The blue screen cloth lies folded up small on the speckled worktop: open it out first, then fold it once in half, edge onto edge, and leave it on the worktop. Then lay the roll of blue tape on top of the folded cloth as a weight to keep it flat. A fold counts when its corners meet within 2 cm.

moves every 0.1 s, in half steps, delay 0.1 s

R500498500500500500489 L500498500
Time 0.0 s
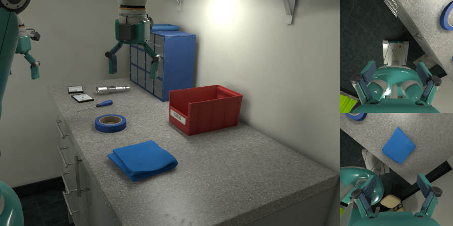C522 R478544431500600500596500472096e433496376 L382563484500600500596500472096e323500444

R498520492497488493500
R493552481496468483478
R490572475496456476500
R489578472494452475478
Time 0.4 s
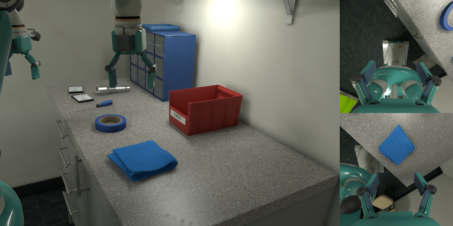C522 R477555428511599499599489492075e429495370 L382563484500600500596500472096e323500444

R489578472492452474500
R491578473492452474485
R491576473494452475500
R490576475494452475487
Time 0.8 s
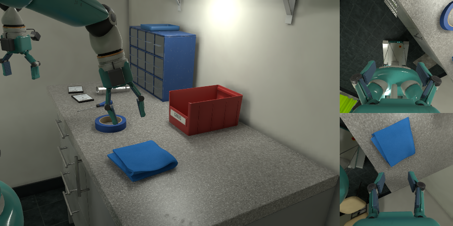C522 R476572422530595501591471529053e424495362 L382563484500600500596500472096e323500444

R490574478494456475500
R493570481496462479500
R494568487497474486500
R495572492
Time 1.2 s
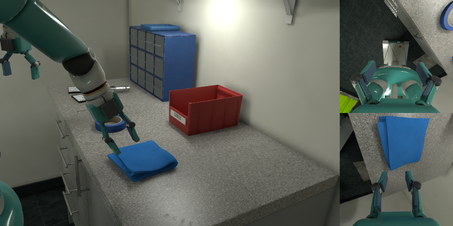C522 R474589418543590508574460554046e422494362 L382563484500600500596500472096e323500444

R497554498500498500500
R498522499
hold
R499496497
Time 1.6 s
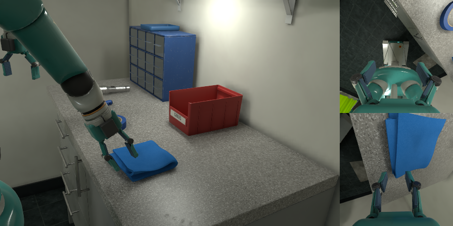C522 R473596418543590508574460554046e425494366 L382563484500600500596500472096e323500444

hold
R503510507
R502530515
R507534519
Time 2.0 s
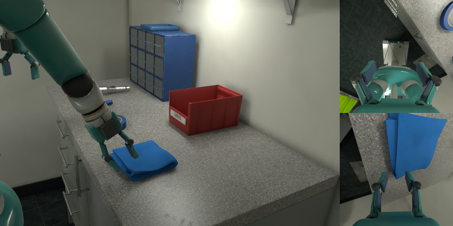C522 R474599419543590508574460554046e428495369 L382563484500600500596500472096e323500444

R519522519
R526508519
R529500518500500500489
R519498512
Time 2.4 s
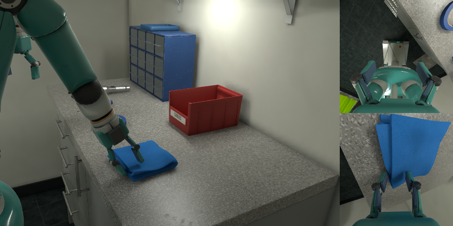C522 R479603424543590508574460554046e434496376 L382563484500600500596500472096e323500444

R502498501500500500478
R493496493
R489498491501500498474
R491502492
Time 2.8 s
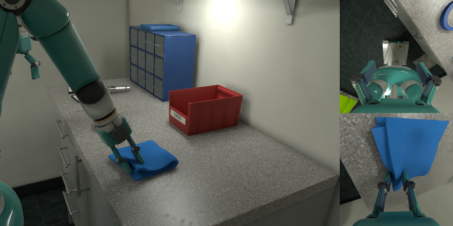C522 R478603423543590508574460554015e434496375 L382563484500600500596500472096e323500444

R491504492500500500493
R491504492500500500493
R491504492500500500495
R493504493
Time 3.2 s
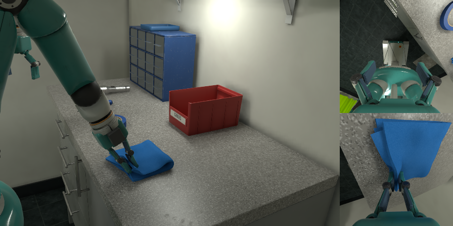C522 R477604422543590508574459554008e433496375 L382563484500600500596500472096e323500444

R496504495
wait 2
R498502499
hold
R504490500
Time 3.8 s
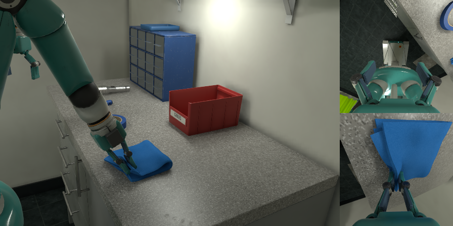C522 R476604422544590509574459554008e433496375 L382563484500600500596500472096e323500444

R511470505
R515458509
R517452510
R514464508
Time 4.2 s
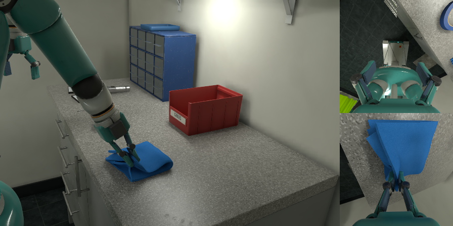C522 R479597423543590508574460554007e430495371 L382563484500600500596500472096e323500444

R507482504
hold
hold
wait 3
R499496497
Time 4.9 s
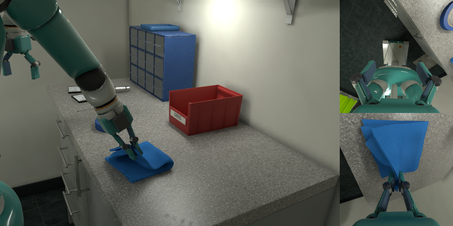C522 R480595424543590508574460554007e430495371 L382563484500600500596500472096e323500444

hold
hold
hold
hold
R524472515501500506500
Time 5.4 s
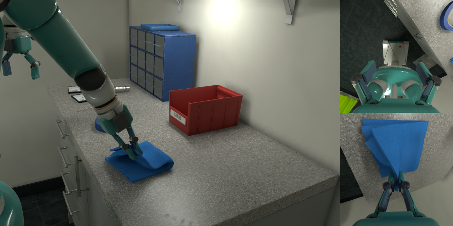C522 R480594424543590508574460554007e429495370 L382563484500600500596500472096e323500444

R549448528501500510500
R565448535502500513500
R569462540502502513500
R573474542502502513500
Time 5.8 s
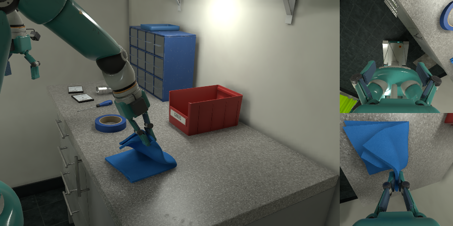C522 R492585431535593509578466553007e434496375 L382563484500600500596500472096e323500444

R574484543503500511500
R577496543501500510500
R575508542501500510500
R574524541501502510500
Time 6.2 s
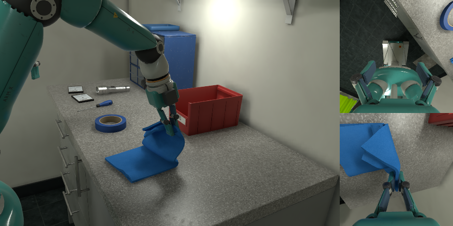C522 R509584441526596509580473553007e446503387 L382563484500600500596500472096e323500444

R570532539502502508500
R557538533503500507500
R547538527501500506500
R537538520501500506500
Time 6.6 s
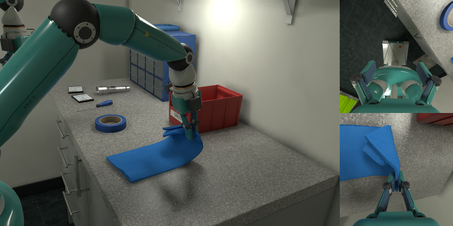C522 R522593448520597510582478552007e458514398 L382563484500600500596500472096e323500444

R532540517
R530544516501502503500
R527540514501502503513
R516524508
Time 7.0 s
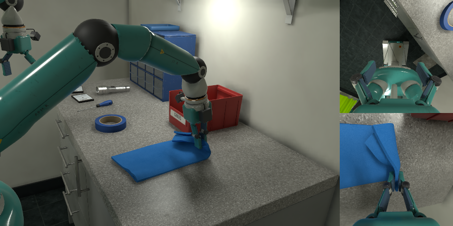C522 R529602452517598510583480552007e465523404 L382563484500600500596500472096e323500444

hold
R498500499
hold
hold
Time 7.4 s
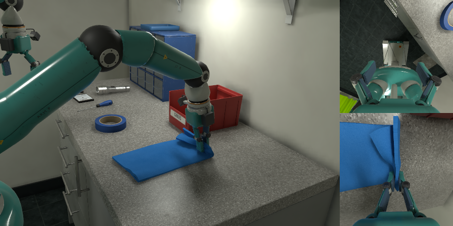C522 R529603452517598510583480551016e466524404 L382563484500600500596500472096e323500444

hold
hold
R501490498500500500512
R506462501
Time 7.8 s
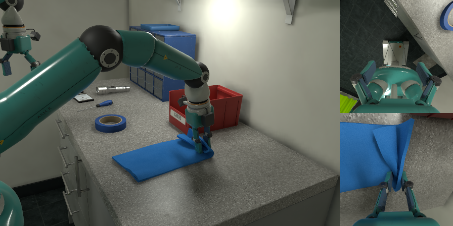C522 R529603452517598510583480551026e465524404 L382563484500600500596500472096e323500444

R507434504502500501517
R493426503501508503500
R472436499500520504506
R440464491500540507500
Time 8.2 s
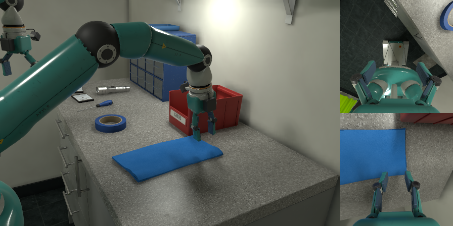C522 R528589453516598510587481545044e463520403 L382563484500600500596500472096e323500444

R410490482501556510500
R396500478501560510500
R393502479501562510503
R393504479500562512500
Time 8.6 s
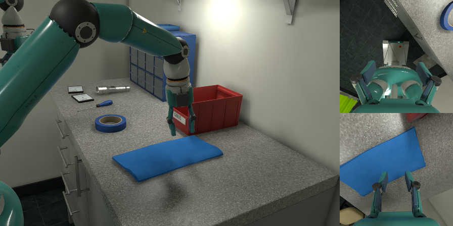C522 R507589449513599504599487504047e453508396 L382563484500600500596500472096e323500444

R392504478500562512500
R393502479500562512500
R393502479502562513503
R393502479502564513500
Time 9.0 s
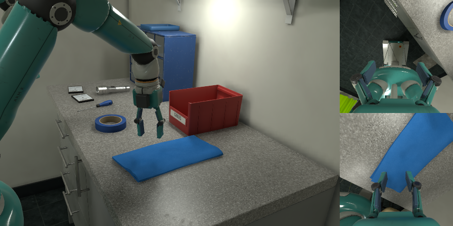C522 R483590444506600501591495458050e444501389 L382563484500600500596500472096e323500444

R399502480502560513500
R437502487499536509500
R479500496500512504500
hold
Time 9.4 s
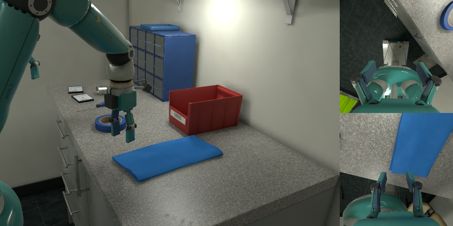C522 R469590442501600500575499434050e439499385 L382563484500600500596500472096e323500444

hold
R503532499
R506562501500498500500
R508562502
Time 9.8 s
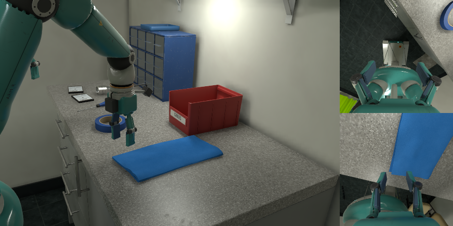C522 R470597442500600500576500435050e442500388 L382563484500600500596500472096e323500444

R504544500
R501534498
R498528499
R500516500
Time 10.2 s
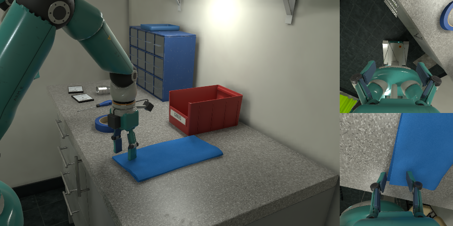C522 R471606442500600500576500435050e445503392 L382563484500600500596500472096e323500444

hold
hold
hold
R500496500
R500492500502498501490
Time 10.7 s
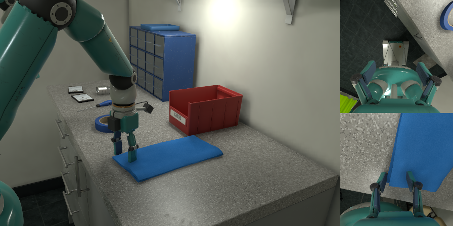C522 R471606442501600500576499435050e445503392 L382563484500600500596500472096e323500444

R501494498502500501490
R502496497500500500475
R506494494
R510494492502500501490
